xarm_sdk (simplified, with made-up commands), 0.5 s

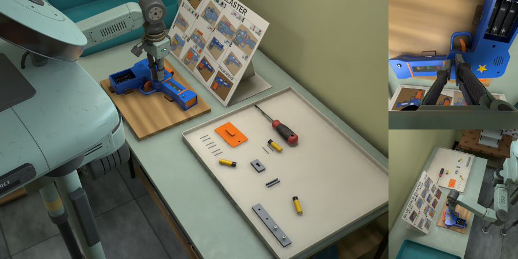R 588 278 76, 0 0 -100, 0 100 0, 7. Base. Camera -41 -734 1004, 43 56 -71, 78 -62 -3
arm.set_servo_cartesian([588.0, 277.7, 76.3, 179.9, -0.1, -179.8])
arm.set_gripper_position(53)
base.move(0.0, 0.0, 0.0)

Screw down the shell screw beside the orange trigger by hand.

arm.set_servo_cartesian([587.5, 281.1, 77.2, 179.9, -0.1, -148.8])
arm.set_gripper_position(159)
